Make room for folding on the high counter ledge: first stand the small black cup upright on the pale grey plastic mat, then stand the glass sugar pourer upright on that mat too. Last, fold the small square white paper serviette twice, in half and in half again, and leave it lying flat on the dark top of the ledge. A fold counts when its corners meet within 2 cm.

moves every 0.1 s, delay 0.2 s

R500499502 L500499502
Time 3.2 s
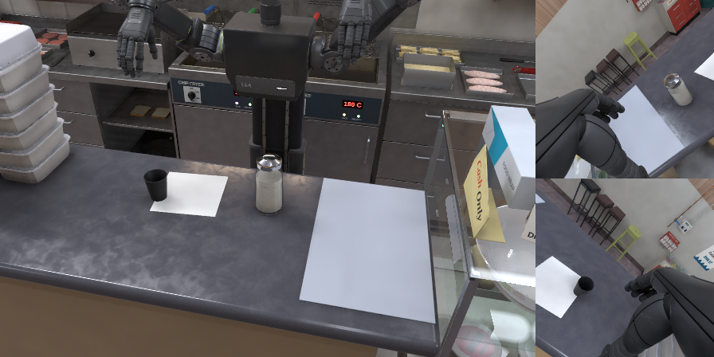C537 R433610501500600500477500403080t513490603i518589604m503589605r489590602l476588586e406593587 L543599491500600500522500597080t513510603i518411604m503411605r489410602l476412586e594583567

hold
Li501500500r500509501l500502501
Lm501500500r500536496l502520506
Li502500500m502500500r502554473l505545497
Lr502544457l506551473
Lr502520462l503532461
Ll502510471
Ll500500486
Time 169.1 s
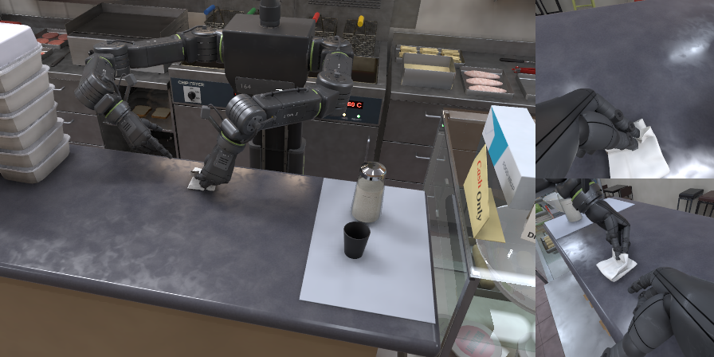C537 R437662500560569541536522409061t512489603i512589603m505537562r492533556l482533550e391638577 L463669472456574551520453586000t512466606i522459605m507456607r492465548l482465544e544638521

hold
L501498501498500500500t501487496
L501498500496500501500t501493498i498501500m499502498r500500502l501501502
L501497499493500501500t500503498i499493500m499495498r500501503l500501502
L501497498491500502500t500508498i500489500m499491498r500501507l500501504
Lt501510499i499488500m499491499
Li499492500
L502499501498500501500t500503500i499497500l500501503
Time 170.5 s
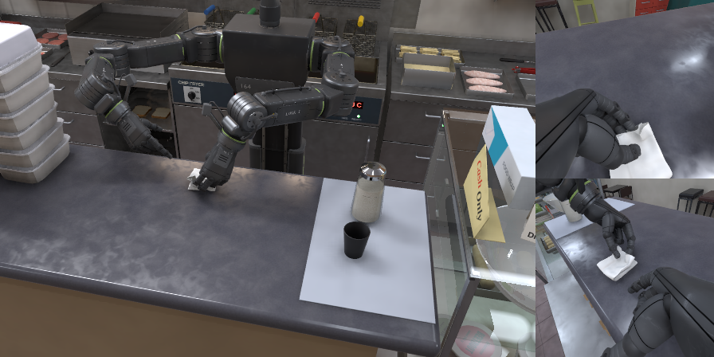C537 R437662500560569541536522409061t512489603i512589603m505537562r492533556l482533550e391638577 L463668470454578542521464591016t513475604i520446605m505446605r492466555l482467550e548638520

L499500492483500504500e511501499
L499499491483500504500
L499498491484500504500m500501500
L500496492486500503500
L502493493489500502500
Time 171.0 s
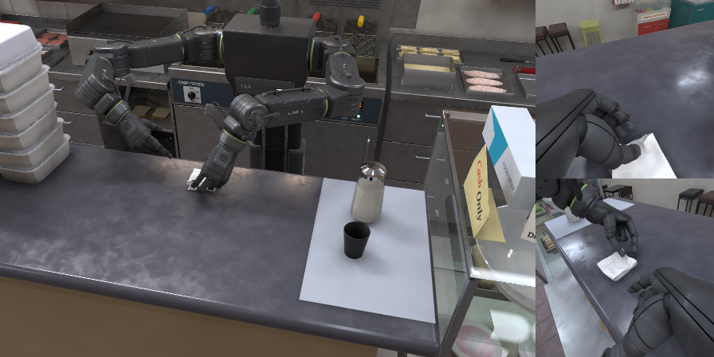C537 R437662500560569541536522409061t512489603i512589603m505537562r492533556l482533550e391638577 L462668466450583526522484596016t513475604i520446605m505446605r492466555l482467550e553638520

L505485494490500500500
L510477496492500497500
L517470499493500494500
L522468501496500492500
L519477502
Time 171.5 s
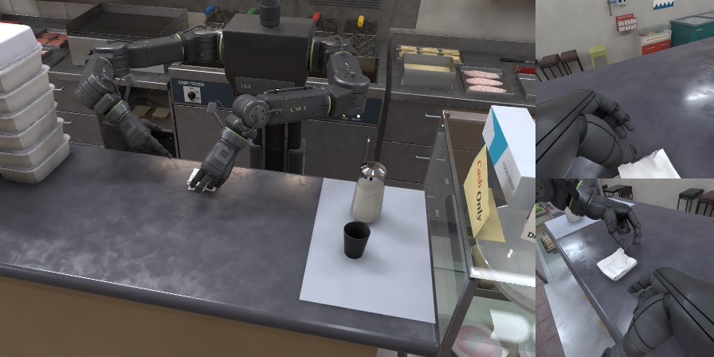C537 R437662500560569541536522409061t512489603i512589603m505537562r492533556l482533550e391638577 L464662463451586512523499597015t513475604i520446605m505447605r492466555l482467550e556635520

hold
L505495502
hold
hold
hold
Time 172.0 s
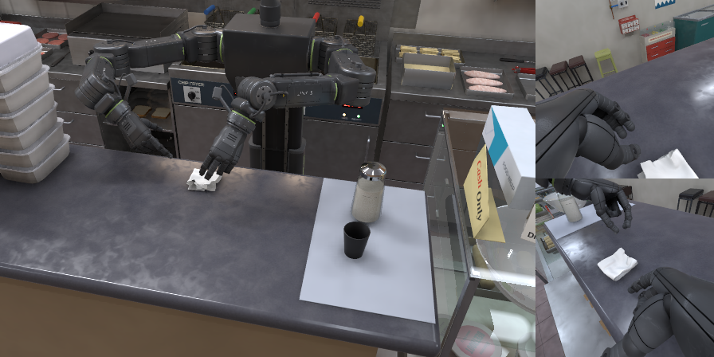C537 R437662500560569541536522409061t512489603i512589603m505537562r492533556l482533550e391638577 L468657463456589511522500597015t513475604i520446605m505447605r492466555l482467550e557632520

hold
L502499502
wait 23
Li500499500
Lt515494500i501491501m501494502r500501502
Lt534480492i503465498m501480504r499500516l500500506
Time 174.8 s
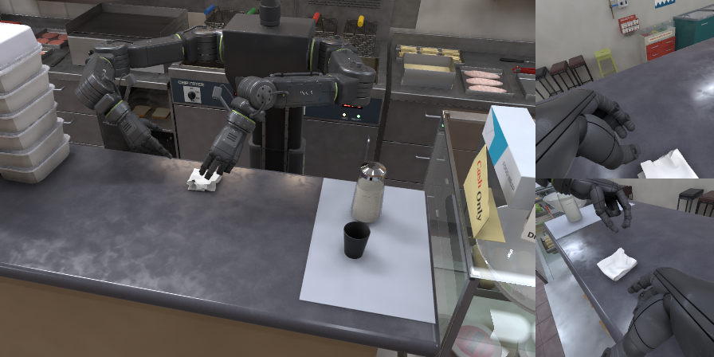C537 R437662500560569541536522409061t512489603i512589603m505537562r492533556l482533550e391638577 L468656463456589511523499597016t513475604i520446605m505447605r492466555l482467550e558632520

Lt541465479i503449488m500446496r497475542l497493525
Lt527455467i501450479m498437483r494431536l489461536
Lt504456464i500466478m498450478r494415508l483435518
Lt491470476r496437485l485442498
Lt492486488i500494494m499491491l496468487
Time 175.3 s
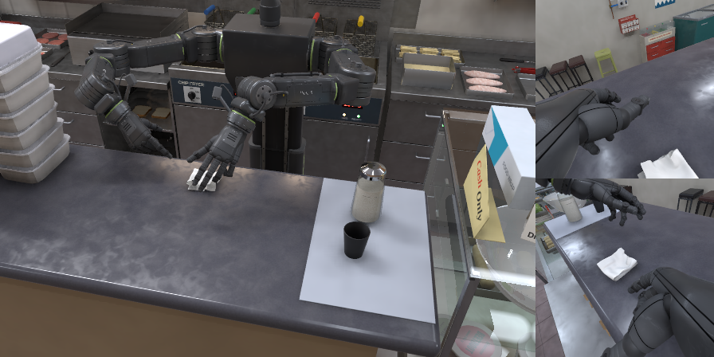C537 R437662500560569541536522409061t512489603i512589603m505537562r492533556l482533550e391638577 L468656463456589511523499597032t558428574i522386588m504381595r486406600l470433589e558632520

Lt494494496i500498497r500493493l500488490
Lt496498500i500499499r500498497l501494494
Lm500499499
hold
Lt501501500i500500499
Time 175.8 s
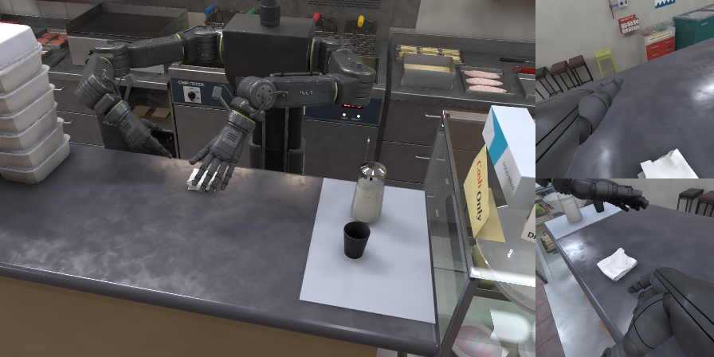C537 R437662500560569541536522409061t512489603i512589603m505537562r492533556l482533550e391638577 L468656463456589511523499597025t547413562i523379581m503371586r485379582l466398572e558632520

Lt501500500i500499499
Lt500500499i500500499
Lt499500500
Li500501501
hold
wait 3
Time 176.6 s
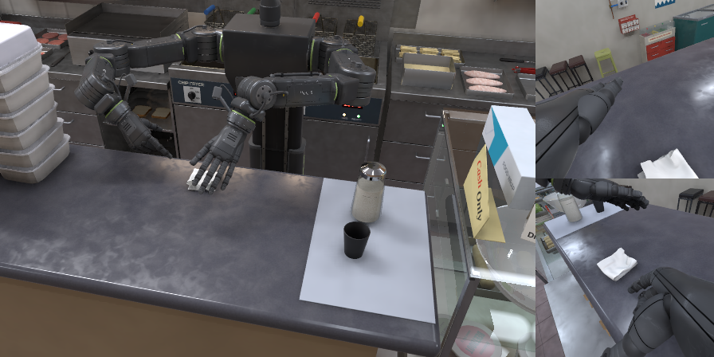C537 R437662500560569541536522409061t512489603i512589603m505537562r492533556l482533550e391638577 L468656463456589511523499597025t546413562i523380581m503371585r485379582l466397571e558632520

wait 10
L501500502499500499500
L500503506496499498500
L499507511493499496500e502495501
L498512517489499493500
L497516522486499491500
L498519524484499489500
L498521525484498489500
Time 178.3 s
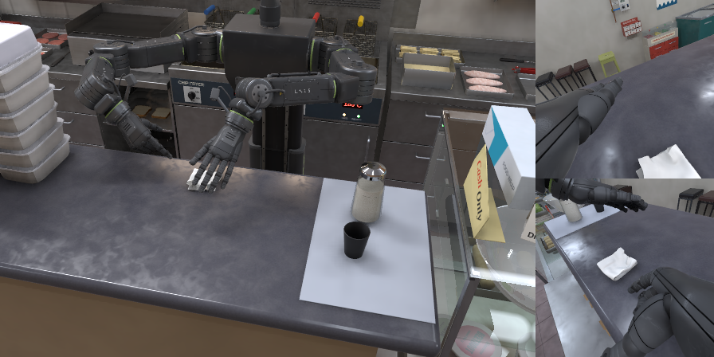C537 R437662500560569541536522409061t512489603i512589603m505537562r492533556l482533550e391638577 L468660467462592500521508597025t546413562i523380581m503371585r485379582l466397571e559630521

L498521525484498489500
L498520524483499489500
L498520524483499489500
L497520524484499489500
L497519523485499491500e484500499
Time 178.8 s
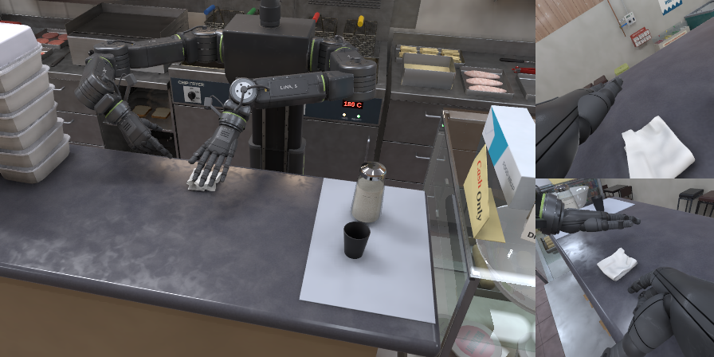C537 R437662500560569541536522409061t512489603i512589603m505537562r492533556l482533550e391638577 L467669475476594477522528593025t546413562i523380582m503371585r485379582l466397571e558629521

L497517520487499492500e482495501
L498514515490499494500e483492502
L499510511493499495500
R502499501
L501502503498500498500
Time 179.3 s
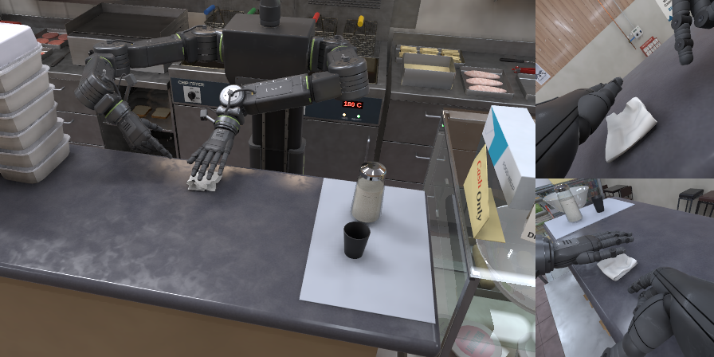C537 R437662500560569541536522409061t512489603i512589603m505537562r492533556l482533550e391638577 L466675482486591460524542588025t546413562i523380582m503371585r485379582l466397571e552627521

L502500502499500499500
hold
hold
hold
hold
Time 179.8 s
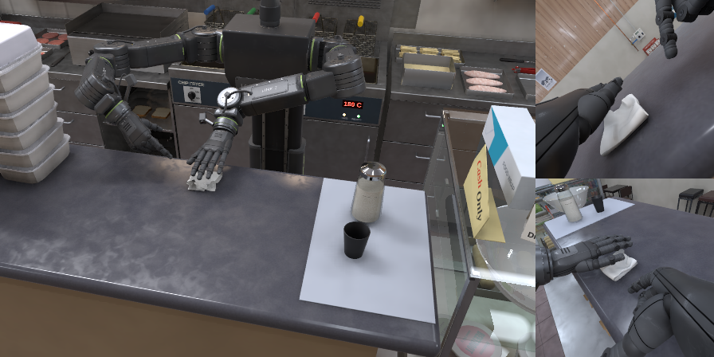C537 R437662500560569541536522409061t512489603i512589603m505537562r492533556l482533550e391638577 L466676482488590459525543587025t546413562i523380582m503371585r485379582l466397571e551627522

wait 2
L501504501e497500500
L500509501
L499512501
L500513501
L501513501
L502511501
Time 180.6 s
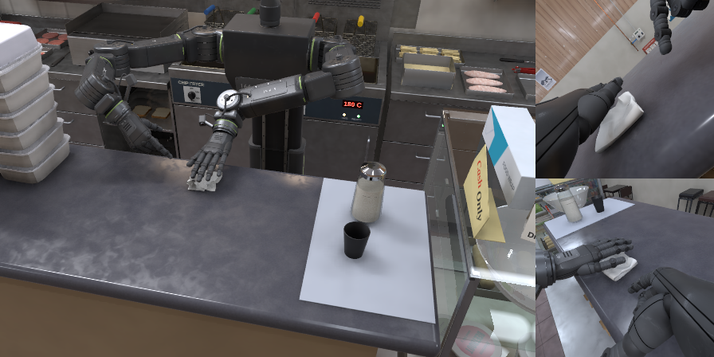C537 R437662500560569541536522409061t512489603i512589603m505537562r492533556l482533550e391638577 L465679482488590459525543587025t546413562i523380582m503371585r485379582l466397571e550628521

L502510502
L501508502
L501506501
L502504501
L502503501
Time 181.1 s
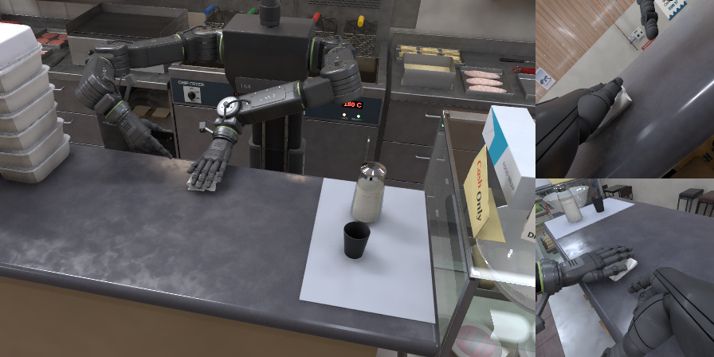C537 R437662500560569541536522409061t512489603i512589603m505537562r492533556l482533550e391638577 L465683483488590459525543587025t546413562i523380582m503371585r485379582l466397571e550631521

L502503501
L502502501
hold
hold
hold
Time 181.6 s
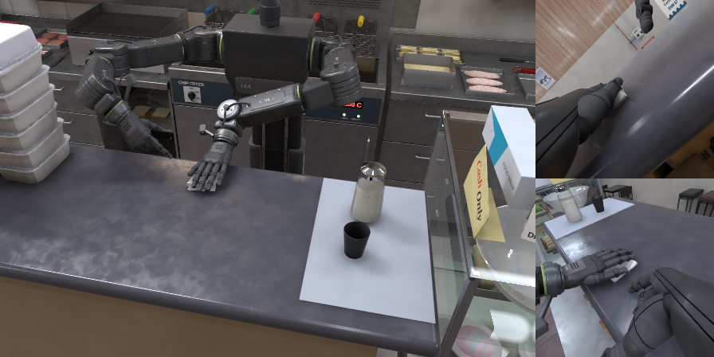C537 R437662500560569541536522409061t512489603i512589603m505537562r492533556l482533550e391638577 L465685482488590459525543587025t546413562i523380582m503371585r485379582l466397571e550632521

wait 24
L501501502
hold
L502501501
hold
L501500501
L501500501
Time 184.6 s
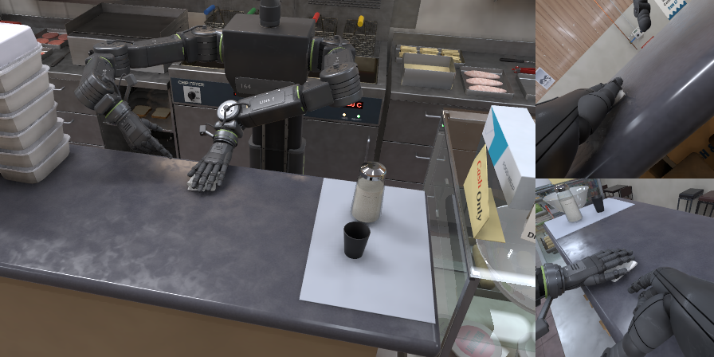C537 R437662500560569541536522409061t512489603i512589603m505537562r492533556l482533550e391638577 L465685483488590459525543587025t546413562i523380582m503371585r485379582l466397571e550632521

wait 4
L501497501
L501494501
L501490501
L502487501e501491501
L502483501
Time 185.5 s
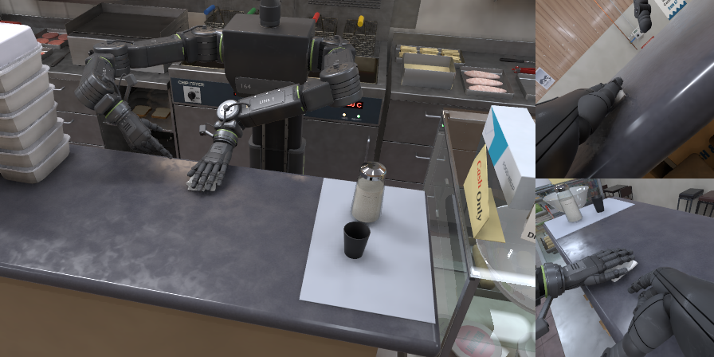C537 R437662500560569541536522409061t512489603i512589603m505537562r492533556l482533550e391638577 L465684483488590459525543587025t546413562i523380582m503371585r485379582l466397571e550631521

L503479501e501479504
L509475502e505473506
L517473502
L529472501
L539474499e537482506
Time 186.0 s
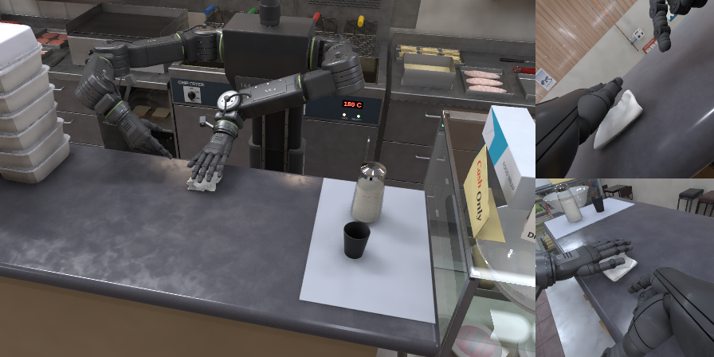C537 R437662500560569541536522409061t512489603i512589603m505537562r492533556l482533550e391638577 L468675483488590458525543587025t546413562i523380582m503371585r485379582l466397571e552623522

L545480499
L545487499
L533493500
hold
hold
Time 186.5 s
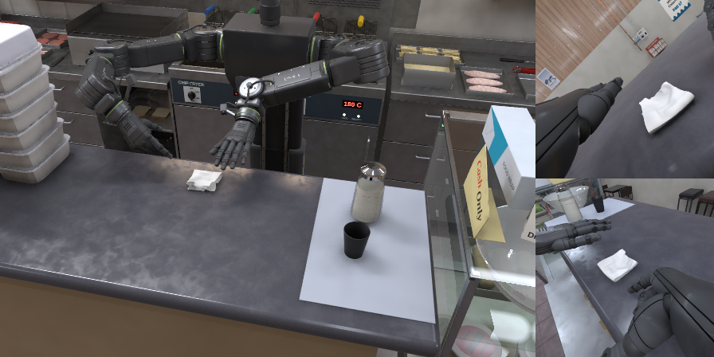C537 R437662500560569541536522409061t512489603i512589603m505537562r492533556l482533550e391638577 L483669482488590458525543587025t546413562i523380582m503371585r485379582l466397571e568618524

hold
hold
hold
hold
hold
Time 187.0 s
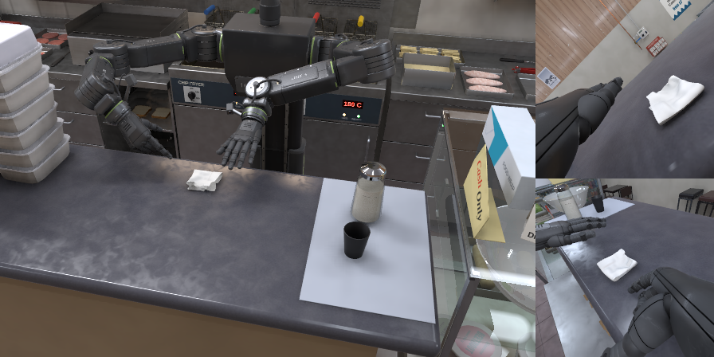C537 R437662500560569541536522409061t512489603i512589603m505537562r492533556l482533550e391638577 L484668482488590459525543587025t546413562i523380582m503371585r485379582l466397571e569618525

hold
hold
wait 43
L501493499503501502500
L501487497507501504500
L501480494511502507500e511493505
